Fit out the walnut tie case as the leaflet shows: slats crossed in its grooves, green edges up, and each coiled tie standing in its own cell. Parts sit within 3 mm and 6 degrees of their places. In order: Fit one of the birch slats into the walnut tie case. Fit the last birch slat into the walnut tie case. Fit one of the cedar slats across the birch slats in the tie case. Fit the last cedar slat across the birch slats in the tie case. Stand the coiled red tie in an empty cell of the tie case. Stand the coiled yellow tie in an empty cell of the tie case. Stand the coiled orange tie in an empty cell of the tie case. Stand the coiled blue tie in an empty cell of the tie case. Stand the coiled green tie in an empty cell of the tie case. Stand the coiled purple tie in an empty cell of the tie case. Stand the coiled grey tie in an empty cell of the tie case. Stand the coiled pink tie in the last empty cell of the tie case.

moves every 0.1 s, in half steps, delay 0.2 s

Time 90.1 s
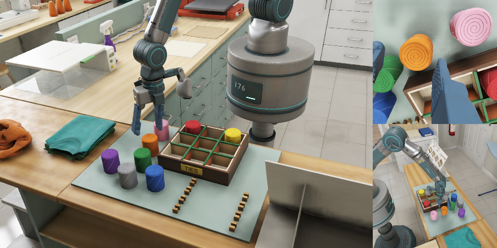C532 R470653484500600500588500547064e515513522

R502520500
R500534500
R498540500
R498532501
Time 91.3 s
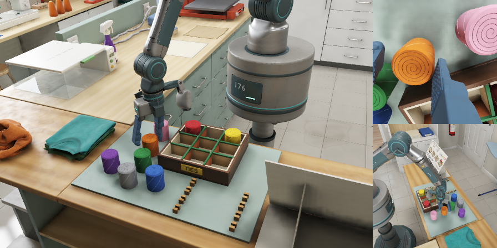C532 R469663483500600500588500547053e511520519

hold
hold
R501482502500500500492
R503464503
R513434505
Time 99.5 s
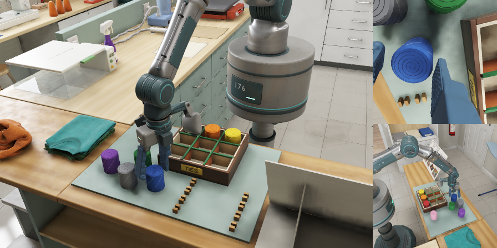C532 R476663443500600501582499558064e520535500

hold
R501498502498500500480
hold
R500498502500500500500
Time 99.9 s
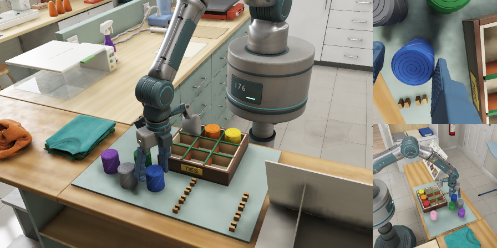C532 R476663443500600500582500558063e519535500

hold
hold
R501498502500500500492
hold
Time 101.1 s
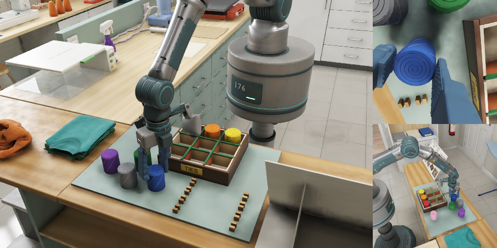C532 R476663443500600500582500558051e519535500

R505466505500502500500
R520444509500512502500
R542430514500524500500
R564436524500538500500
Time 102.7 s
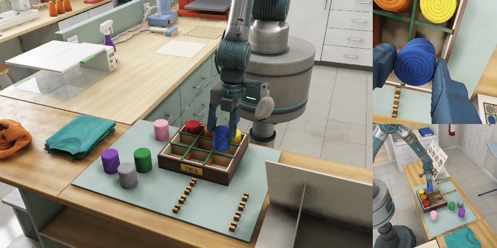C532 R529647462500600500587500450051e549502510

hold
hold
hold
hold
hold
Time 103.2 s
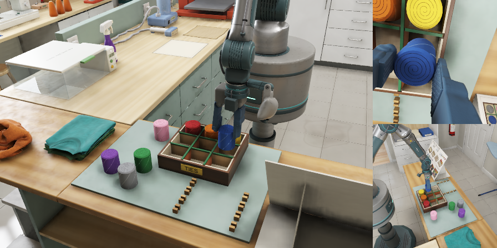C532 R531647463500600500585500448051e550502510

hold
R499496504
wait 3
R500510502
R500526502
R499542504
R499550504
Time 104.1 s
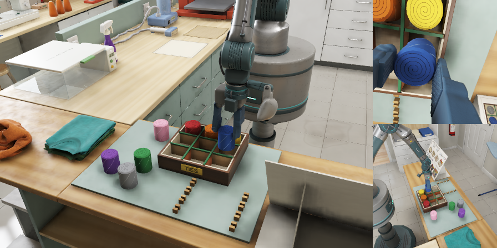C532 R531650463500600501585500448051e549504508

R499542504
R501526504
R501510504
hold
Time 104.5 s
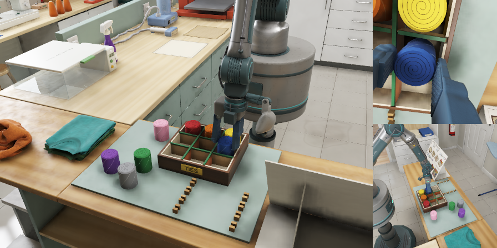C532 R531659463500600501585500447051e547510503

hold
R501500502
R502504500
R502504500
R500502502500502500515
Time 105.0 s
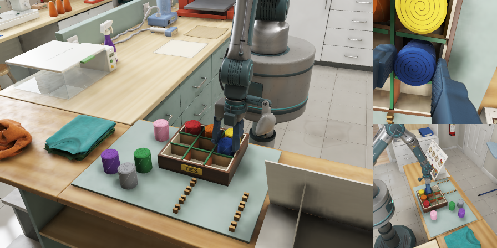C532 R531660463500600500585500447051e547511502

R499500504500502500513
hold
hold
hold
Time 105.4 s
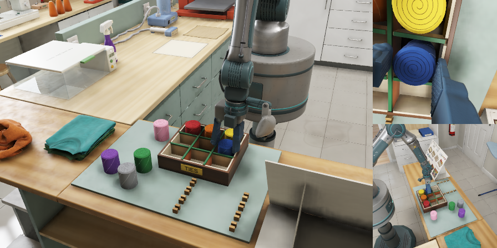C532 R531661463500600501585500447064e547511502

hold
R504484501
R504470501
R500458500
R490456500
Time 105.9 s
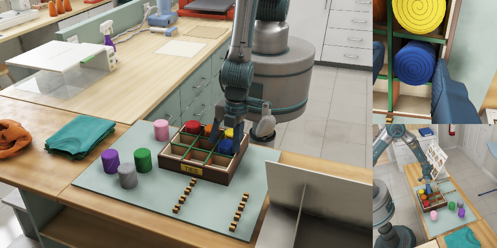C532 R531659462500600501585500447064e547509503

R457466498500502500500
R425482494500504500500
R405496493500506500500
R397500493500506500500
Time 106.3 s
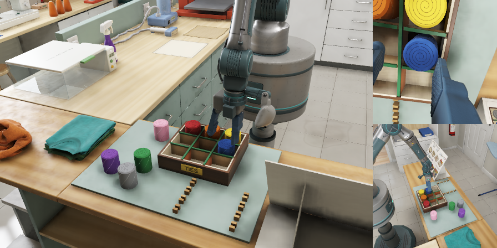C532 R525652462500600501584500446064e544507507

R395498492500506502500
R395498492500506502500
R397498493500506502500
R397496493500506502500
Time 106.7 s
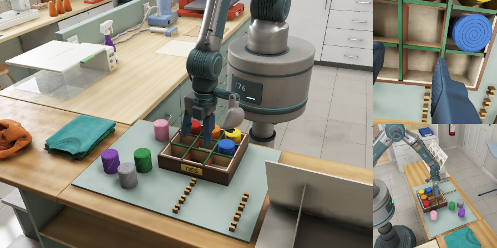C532 R503652460501600501582500442064e532512508

R397496491500506502500
R398496489500506502500
R410498490500506502500
R427500494
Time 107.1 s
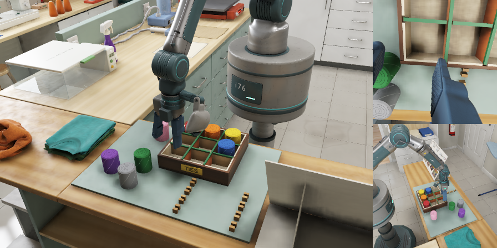C532 R481652457501600501579500439064e521520509

R451502496498502501500
R472502497
R488500499500502502500
hold
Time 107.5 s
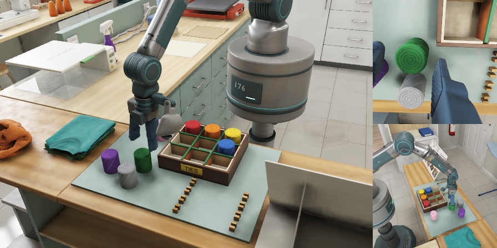C532 R467653456501600500577500437064e515526510

hold
hold
hold
hold
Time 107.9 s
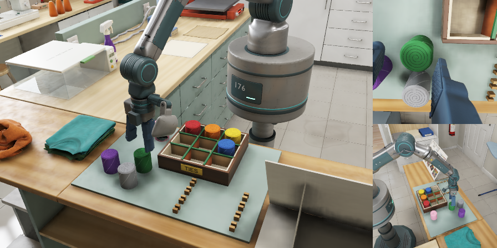C532 R466653456500600500577500436064e515526509

R502498500
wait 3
R502508500
R502520500
R500534500
R498538501
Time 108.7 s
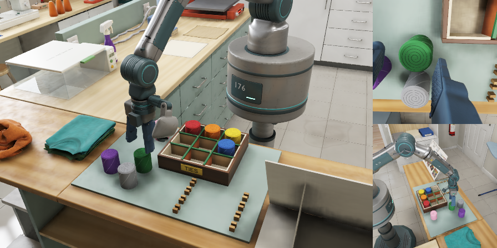C532 R466655455500600500577500436064e515528509

R497532503
R497518505
R499508504
hold
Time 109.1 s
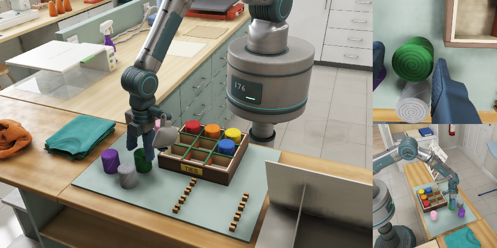C532 R465662456500600500577500436064e513533507

hold
R501498502500500500480
R501498502
hold
hold
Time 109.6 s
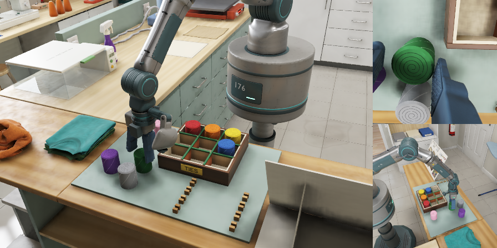C532 R465663456500600500577500436064e513533507

hold
hold
R502498500500500500492
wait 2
R501484502
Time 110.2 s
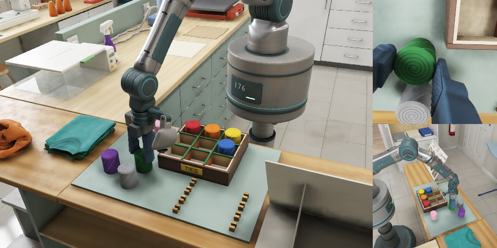C532 R465663456500600501577500436051e513533507

R501468502
R503440503
R509424504
R529424517
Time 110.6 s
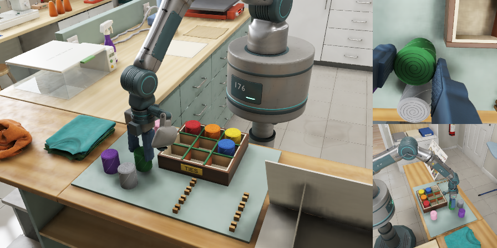C532 R465659456500600500577500436051e514529509

R551444535
R569466546
R582486553
R586498559
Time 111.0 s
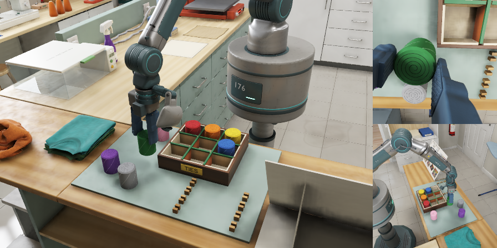C532 R472645460499600500577500436051e521515514

R585502558
R574506551
R558508541
R538508528
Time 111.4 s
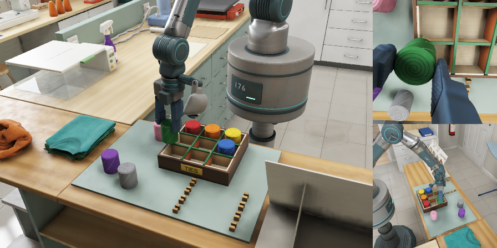C532 R490645472499600500577500436051e529505518

R523508516
hold
R503500503
hold
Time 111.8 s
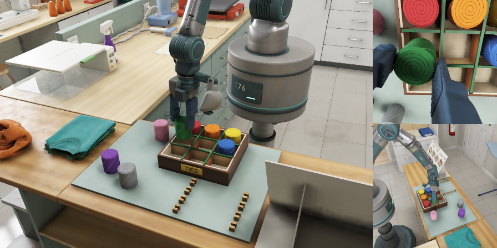C532 R497648477500600500577500436051e531504519

hold
R500510502
R500526502
R501544502
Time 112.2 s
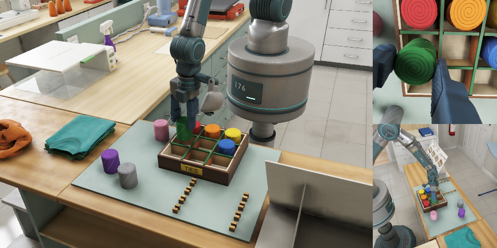C532 R498648477500600500577500436051e531505518

R503550503
R503542503
R501524502
R501510502
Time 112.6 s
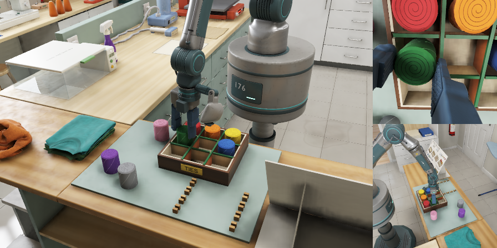C532 R498658477500600501577500436051e527511514

hold
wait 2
R500498500
R499500498
hold
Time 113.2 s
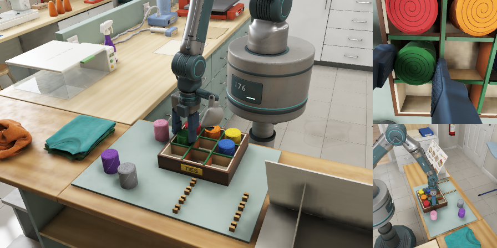C532 R498660477500600500577500436051e526512513

R500500500500498500515
R501500502500498500513
hold
hold
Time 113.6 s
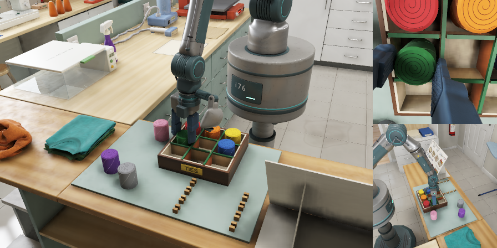C532 R497661476500600500577500437056e526513512

hold
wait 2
R502482500
R500464498
R493448496
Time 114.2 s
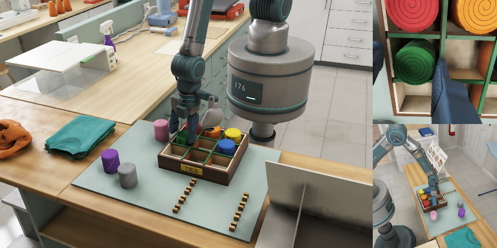C532 R498661476500600501577500437064e527512513

R477446494
R445458482
R415476469
R399490460
